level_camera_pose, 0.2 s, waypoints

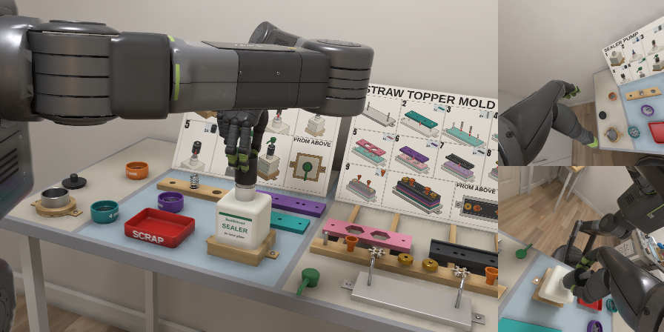R 13 330 879, 0 100 0, -46 0 -89, 33, tips 15 23 124, 23 70 126, 7 71 125, -10 43 56, -22 42 51. L -312 45 1027, 0 100 -1, -2 -1 -100, 96, tips 15 12 123, 21 -106 124, 4 -106 125, -13 -107 122, -28 -104 102. Camera 516, 2 36 93, 100 -5 0
R503582470500600500454500411033t500500500i500500500m500500500r500500500l500500500 L422511507500600499498499400096t500500500i500500500m500500500r500500500l500500500

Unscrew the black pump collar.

R503582470500600500456499410017t503536487i498480493m499482493r500499500 L422511507500600500498500400096
